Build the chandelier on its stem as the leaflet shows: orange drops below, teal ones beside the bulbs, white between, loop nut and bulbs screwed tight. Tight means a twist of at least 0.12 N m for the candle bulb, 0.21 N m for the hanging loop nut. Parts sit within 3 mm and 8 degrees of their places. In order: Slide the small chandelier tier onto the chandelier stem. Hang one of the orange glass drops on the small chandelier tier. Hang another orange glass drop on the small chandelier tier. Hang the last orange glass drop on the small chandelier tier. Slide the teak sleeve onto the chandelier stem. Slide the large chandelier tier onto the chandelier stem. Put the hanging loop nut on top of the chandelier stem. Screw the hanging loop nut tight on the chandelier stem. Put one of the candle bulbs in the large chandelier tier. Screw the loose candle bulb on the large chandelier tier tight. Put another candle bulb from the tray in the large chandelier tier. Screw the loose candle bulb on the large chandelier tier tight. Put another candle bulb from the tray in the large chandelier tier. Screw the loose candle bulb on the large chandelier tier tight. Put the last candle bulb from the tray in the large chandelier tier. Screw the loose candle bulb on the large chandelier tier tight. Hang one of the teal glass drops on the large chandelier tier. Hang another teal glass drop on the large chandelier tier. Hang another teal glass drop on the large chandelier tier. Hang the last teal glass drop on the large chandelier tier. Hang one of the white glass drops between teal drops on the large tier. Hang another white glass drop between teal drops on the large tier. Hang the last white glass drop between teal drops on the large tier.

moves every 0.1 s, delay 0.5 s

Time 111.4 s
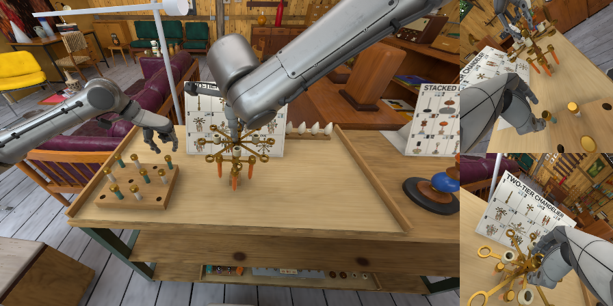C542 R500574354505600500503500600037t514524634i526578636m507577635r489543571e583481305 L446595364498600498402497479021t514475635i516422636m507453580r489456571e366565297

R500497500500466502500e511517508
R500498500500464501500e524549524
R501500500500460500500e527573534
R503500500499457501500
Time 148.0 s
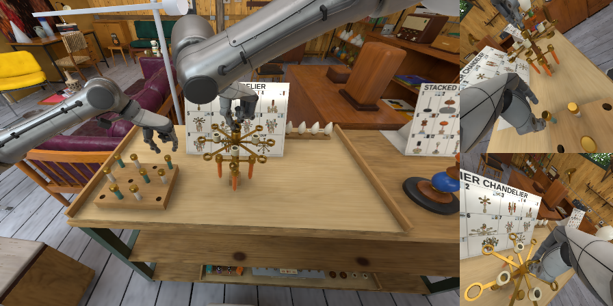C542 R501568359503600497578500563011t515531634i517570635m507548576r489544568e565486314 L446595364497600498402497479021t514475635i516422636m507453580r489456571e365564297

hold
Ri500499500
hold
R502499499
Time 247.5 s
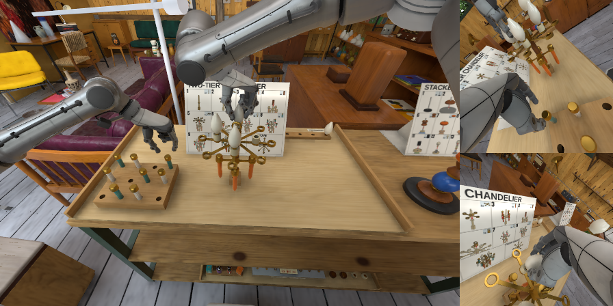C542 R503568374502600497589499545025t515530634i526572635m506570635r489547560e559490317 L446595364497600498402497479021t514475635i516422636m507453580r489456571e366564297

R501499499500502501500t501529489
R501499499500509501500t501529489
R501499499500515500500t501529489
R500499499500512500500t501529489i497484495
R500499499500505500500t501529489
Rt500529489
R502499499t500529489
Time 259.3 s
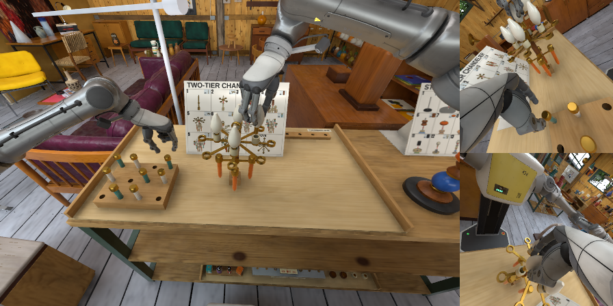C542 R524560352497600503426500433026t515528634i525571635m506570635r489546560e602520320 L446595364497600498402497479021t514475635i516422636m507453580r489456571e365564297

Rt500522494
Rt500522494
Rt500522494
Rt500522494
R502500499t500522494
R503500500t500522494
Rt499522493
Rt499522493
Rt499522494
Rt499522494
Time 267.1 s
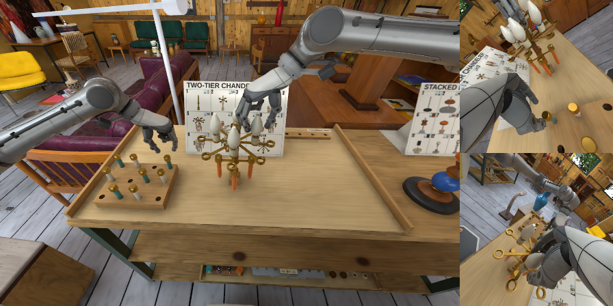C542 R522567350500600505401500485037t514524634i526578636m507576635r489543571e615518311 L446595364497600498402497479021t514475635i516422636m507453580r489456571e365564297

Rt501519494m500490497r500500497
R500499498500505500500t501520494r500500497
R501499498500523500500t501520494r500500497
R502500499500540500500t501521494r500501497e525482477
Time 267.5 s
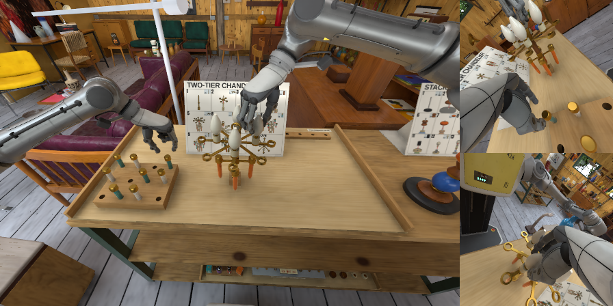C542 R524567351498600504414500449028t515530635i526576636m507574635r489543571e608523318 L446595364497600498402497479021t514475635i516422636m507453580r489456571e365564297

R503500498500548500500t501521494r500501497
R502500498501550500500t501521494r500501497
R501500498501549501500t501521494r500501497
R501500498501547501500t501521494
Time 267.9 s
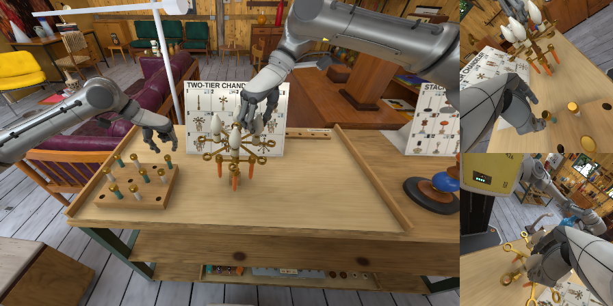C542 R523567351498600503411500455026t515529634i526572636m507570635r489544566e611522315 L446595364498600498402497479021t514475635i516422636m507453580r489456571e365564297

R501500498501546501500t501521494r500501498
R501500498501547501500t501521494r500501499
R501500497501548500500t501521494e485487505
R500500498501549500500t501520494
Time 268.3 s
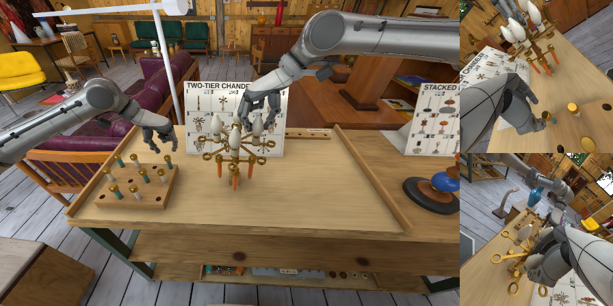C542 R521568350502600503401501515026t515529634i526572636m507570635r489545563e618513307 L446595364497600498402497479021t514475635i516422636m507453580r489456571e365564297

R500500498501550500500t501520494
R500500498501551500500t501520494e458480517
R500500498500551499500t501520494
R500500498500550499500t501520494
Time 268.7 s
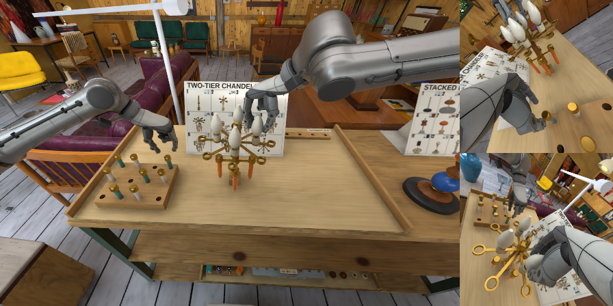C542 R517567351503600501440501580026t515529634i526572636m507570635r489546560e617503302 L446595364497600498402497479021t514475635i516422636m507453580r489456571e365564297

R500500498500550498500t501520494e446482514
R500500498500549498500t500517495i499490497m500493497
R500499497500541498500t500507498i500496499m500497499
R501500497500528499500t500499500i499500500m500501500
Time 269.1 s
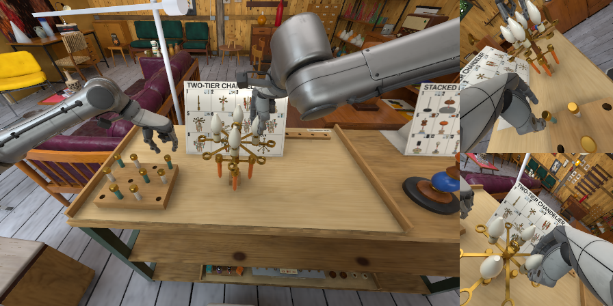C542 R515567353502600500511500599026t515529634i526572636m507570635r489546560e602495308 L446595364497600498402497479021t514475635i516422636m507453580r489456571e365564297

R501500498500515499500i499501500
R501499498500506499500i499501500m500501500
Rt500499500i500501500m500501500
R501500499500499500500t500498500i500502500m500502500
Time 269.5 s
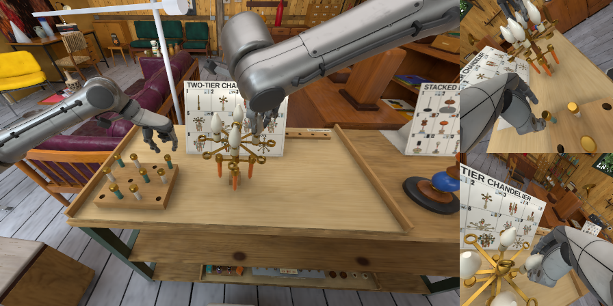C542 R516567357502600498573500568026t515529634i526572635m507570634r489546560e582488312 L446595364497600498402497479021t514475635i516422636m507453580r489456571e366564297

R501500500500482500500t499496500i500504500m500504500
R501500500500462500500e533507495
R502499499500450501500t500499500m500503500r500499503
R502499498500447501500m500502500r500499505
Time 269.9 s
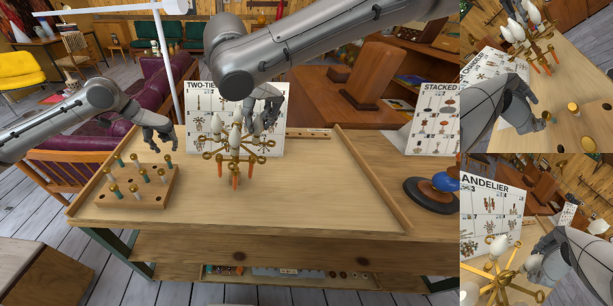C542 R516567357502600497585500552030t515527634i526575636m507572635r489546560e578488313 L446594364497600498402497479021t514475635i516422636m507453580r489456571e366564297

R502499499500447501500r500499506e553521487
R501499499500447501500m500501500r500499506
R501499499500447501500r500499505
R501500499500447501500r500499504e539522484
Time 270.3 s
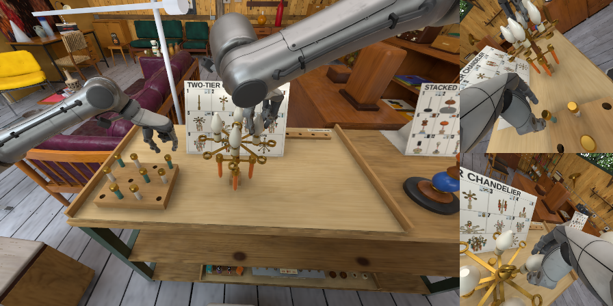C542 R515567357503600498568499573037t514524634i526578636m507575635r489546560e585489311 L446595364498600498402497479021t514475635i516422636m507453580r489456571e366564297

R501499500500449502500
R502499500500451502500i500499499
R502498501500453502500
R501498501500454502500e506527511
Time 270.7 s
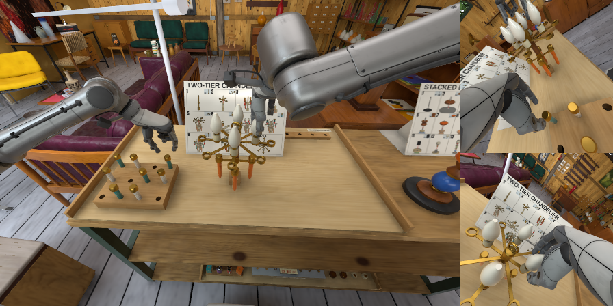C542 R515568352505600500487501599038t514524634i526579636m507577635r489545568e611500305 L446595364498600498402497479021t514475635i516422636m507453580r489456571e365564297

R500498500500453502500e501543523
R500500500499450501500
R500499500499448501500t500502500i500499500m500498500
R499498499499447500500t501505500i500495500m500495500
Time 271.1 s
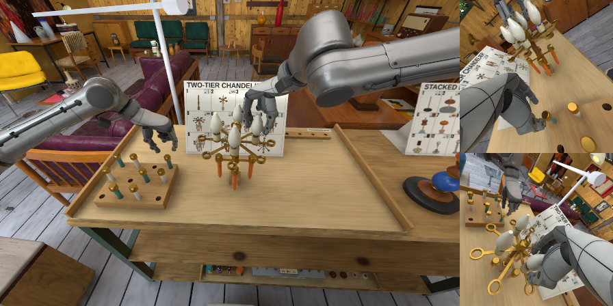C542 R518568349504600503423501564037t514524634i526578635m507578635r489544571e619505301 L446594364497600498402497479021t514475635i516422636m507453580r489456571e365564297

R499498497499455500500t501508501i500501501m500493501
R499499497499475500500t502510500m500502501
R500499498499492500500t500502499i500499500m500500499
Rt500508497i499494499m500496498r500500498
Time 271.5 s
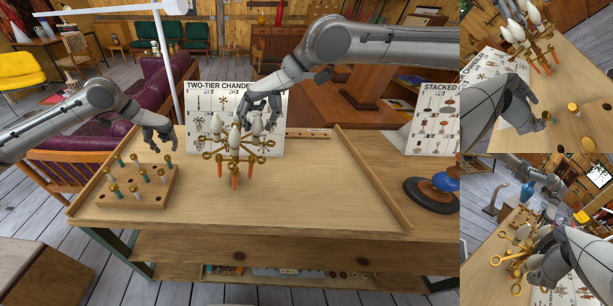C542 R522568350500600504400500498037t514524634i526578635m507577635r489544571e616521311 L446595364497600498402497479021t514475635i516422636m507453580r489456571e365564297

R501500498t501515495i499490498m500490497r500500497
Rt501518495i499491498m500490497r500500497
Rt501514497m500492498r500500497
Rt501513497i499493499r500500497
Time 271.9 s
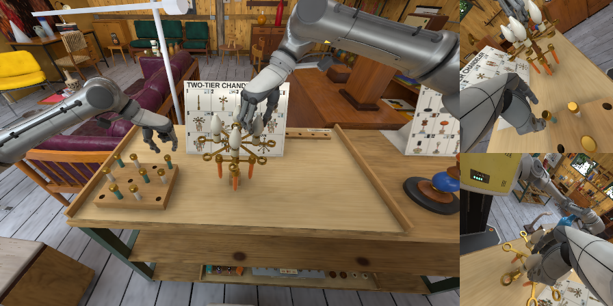C542 R524567351497600504413500450030t515529635i526578636m507573636r489544571e609526318 L446595364497600498402497479021t514475635i516422636m507453580r489456571e366564296

R501500499500511500500t501514496r500500497e506495495
R502500499500531499500t501514496r500501497
R503500499501545500500t501516495r500501497
R503500498501549501500t501519495i499493498m499492497r500501497e527476471
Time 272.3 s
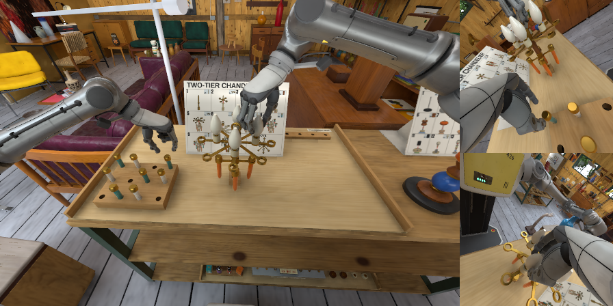C542 R524567351498600503414499449026t515530634i525575635m507571635r489544568e608526319 L446595364497600498402497479021t514475635i516422636m507453580r489456571e365564297

R503500498501549501500t501521494i499491498m499491497
R502500498501549501500t501520494r500501498
R501500497501549501500t501520494
R501500497501549500500t501520494r500501499
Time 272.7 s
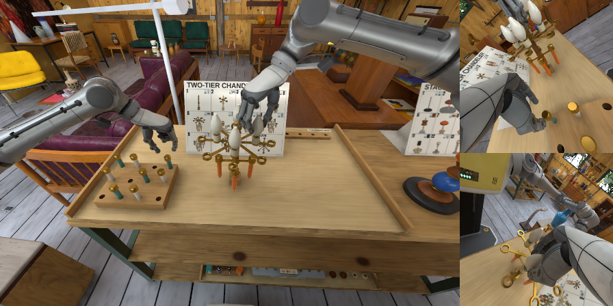C542 R523567350500600503403501476026t515530634i525574635m507571635r489545564e615521312 L446595364498600498402497479021t514475635i516422636m507453580r489456571e365564297

R501501497501550500500t501520494
R500500497501550500500t501519494
R500500497501550500500t501519494e471486516
R500501498501550500500t501519494
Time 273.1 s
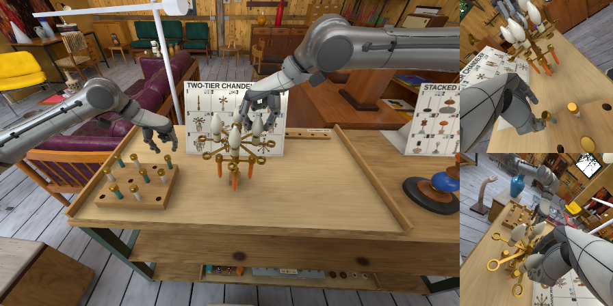C542 R520568350502600503408501539026t515530634i525574635m506571635r489545561e621513304 L446595364498600498402497479021t514475635i516422636m507453580r489456571e365564297

R500500498500550500500t500519494e455480519
R500501498500551499500t500519494
R500501498500551498500t500519494
R501501498500550498500t500519494e448485514
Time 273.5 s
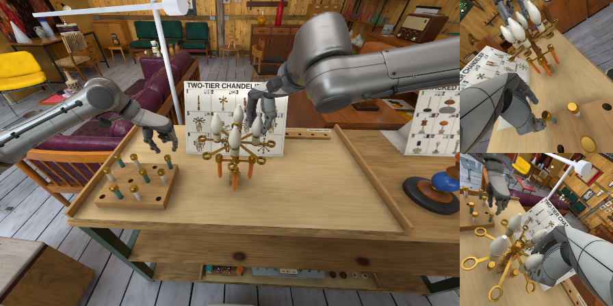C542 R516568351503600501466500594026t515531634i525574635m506571635r489546560e614505306 L446595364497600498402497479021t514475635i516422636m507453580r489456571e365564297

R501501498500544499500t500511497i499495499m500495498e453483507
R501500498500533499500t500501500i500499500m500499500e462481500
R501500498500521499500t500499500i500501500m500501500
hold
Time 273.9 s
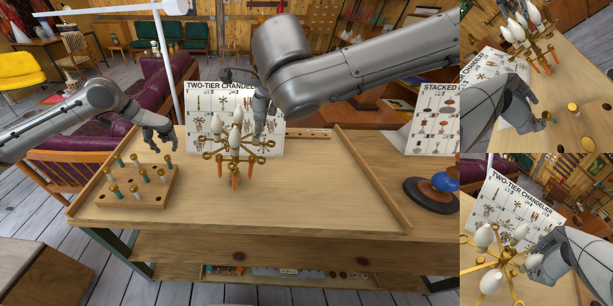C542 R515568354502600499531501595026t515531634i525574635m506571635r489546560e600499311 L446595364497600498402497479021t514475635i516422636m507453580r489456571e365564297

Rt500500499i500501500m500501500
Rt500499500i500501500m500501500
R501499499500491500500t499496500i500504500m500504500
R501499500500471500500e523505496
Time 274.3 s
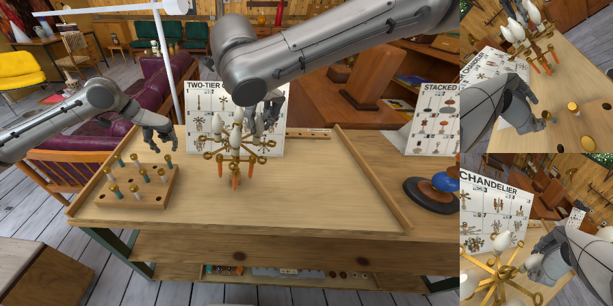C542 R517568357502600497583500556028t515529634i526575636m506572635r489546560e581490313 L446595364497600498402497479021t514475635i516422636m507453580r489456571e366564297

R501500500500455500500i500502500
R502500499500449500500i500499500m500502500r500498504e551522494
R501499499500448501500t500499500r500497507
R501499499500448501500r500497507
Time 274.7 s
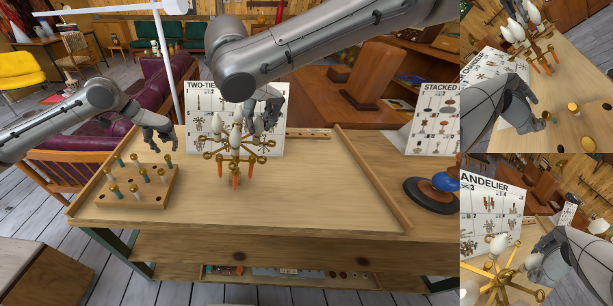C542 R517568357502600497585500552030t515528634i526576636m506573635r489546560e580490314 L446595364497600498402497479021t514475635i516422636m507453580r489456571e366564297

R501499499500449501500r500499506
R501499499500448502500r500500504e543522482
R501499499500448502500m501501500
R501499500500449502500
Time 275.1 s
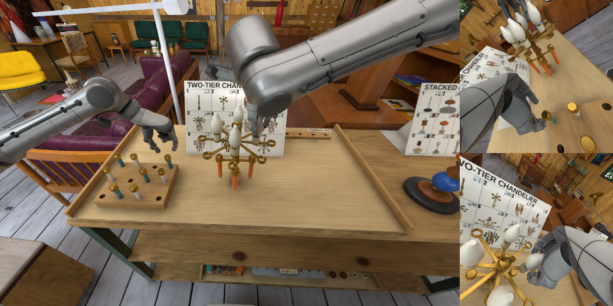C542 R515568355504600498544500590037t514524634i526579636m506577635r489546561e594494311 L446594364498600498402497479021t514475635i516422636m507453580r489456571e366564297

R501499501500450502500r500500501
R500498501500452502500
R500498501500452502500
R499498500499451501500
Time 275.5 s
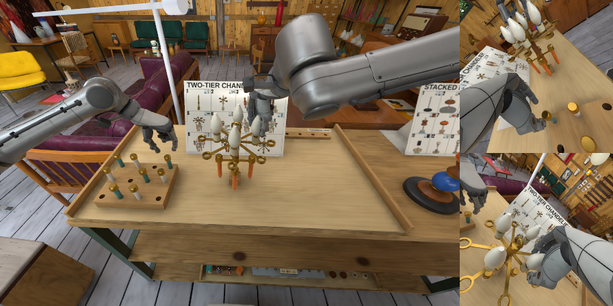C542 R516568350505600501460501592037t514524634i526578636m506578635r489543570e617505304 L446595364498600498402497479021t514475635i516422636m507453580r489456571e365564297

R499499500499450501500t500501500i500497499m500498500
R499499500499448501500t501505501i500493500m500495501
R499499499499454500500t501508500i500490500m500492500
R499499497499473500500t502510501i500499500m500493501
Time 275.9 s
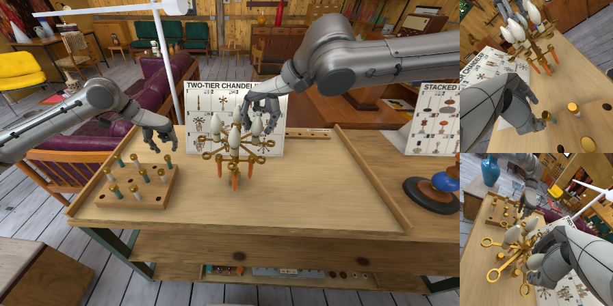C542 R519568349503600504413501549038t514524634i526578636m507578635r489543571e621509302 L446595364497600498402497479021t514475635i516422636m507453580r489456571e365564297

Rt500501499i500497499m500501500
Rt500508497i499495498m500499499r500500498
R501500498t501516494i499490497m500495496r500500497
Rt501518495i499490498m500493497r500500497
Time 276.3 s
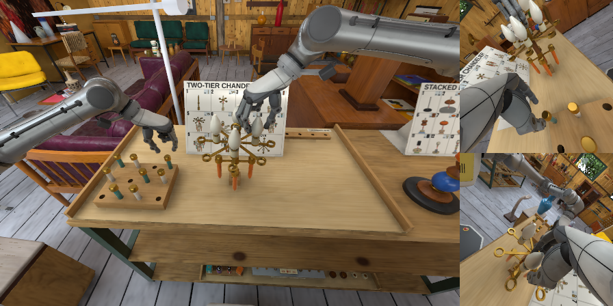C542 R523568350499600505403500477034t514525634i526577636m507573635r489543571e614521313 L446595364497600498402497479021t514475635i516422636m507453580r489456571e365564297

R500499499499502500500t501520494i499489497r500500497
R501499498500521500500t502523493i498487497m499492497r500500497e512491489
R502499498500543499500t502522493r500500497
R504499498500553500500t502523493r500501497
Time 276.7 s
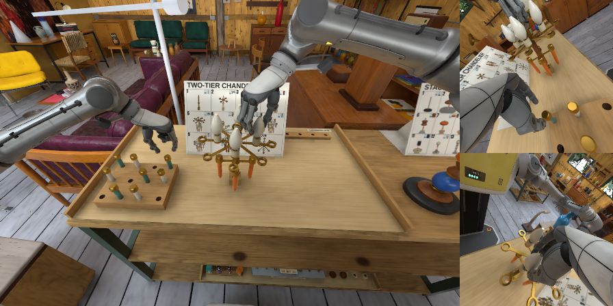C542 R524568351498600504411500455026t515529634i526575635m507569635r489543570e610524317 L446595364497600498402497479021t514475635i516422636m507453580r489456571e365564297

R504499498501554501500t502527490i498484495m500491496r500501497e519465469
R503500498501551501500t502527490r500501497e510462472
R502499497501548501500t502528490i497481495m500489496r500501497
R501499496501548501500t502528490
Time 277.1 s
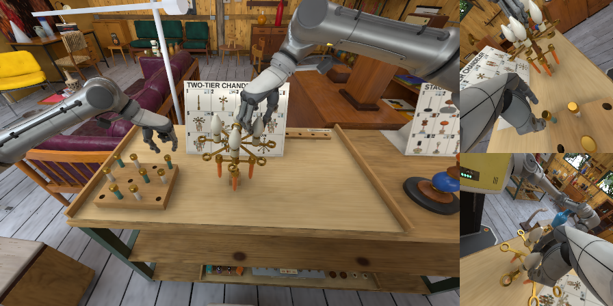C542 R523568350499600503406500466024t515531633i526574635m507568634r489543567e612522315 L446595364498600498402497479021t514475635i516422636m507453580r489456571e365564296

R501500497501551500500t502528490m500491497r500501499
R500500497501553500500t502528490r500502499
R499500497502554500500t502528489
R499500498502550500500t502528489e460481518
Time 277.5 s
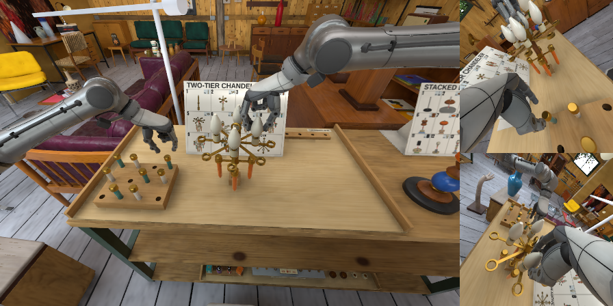C542 R520568350502600502409501542022t516532633i526574635m506567633r489544563e620508303 L446595364497600498402497479021t514475635i516422636m507453580r489456571e365564297

R499500498501538499500t502528490i498481494
R499500499500527499500t501527490
R500500499500523499500t501527490m500493497
R501501499500522499500t501527490
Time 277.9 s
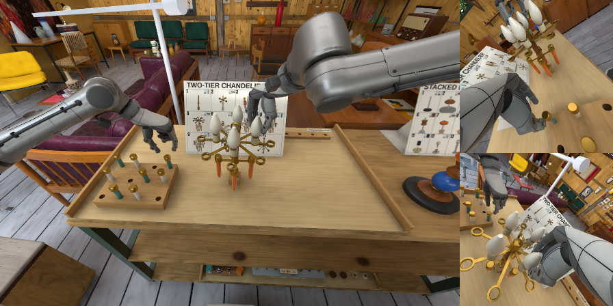C542 R517568351503600500471501596021t516532633i526574636m506565633r489547560e612501305 L446594364497600498402497479021t514475635i516422636m507453580r489456571e365564297

R500500499500521499500t501527490m500494498
R500500499500522499500t501527490m500495498
R500500499501522499500t501527490e473488503
R501500499501522500500t501527490
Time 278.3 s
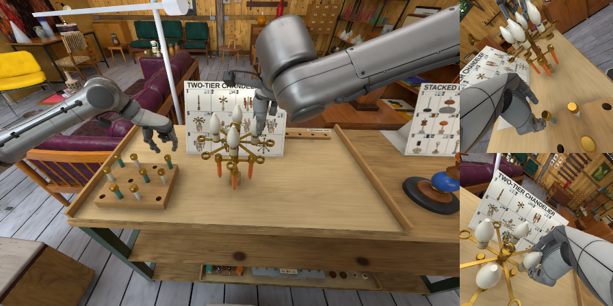C542 R516568354503600499519500598020t516533633i527574636m506564633r489547560e603495308 L446595364497600498402497479021t514475635i516422636m507453580r489456571e366564297

R501500499500522500500t501527490e475492503
R501500500500518499500t501527490i496480494
R500500500501510499500t501527490
Rt501527490
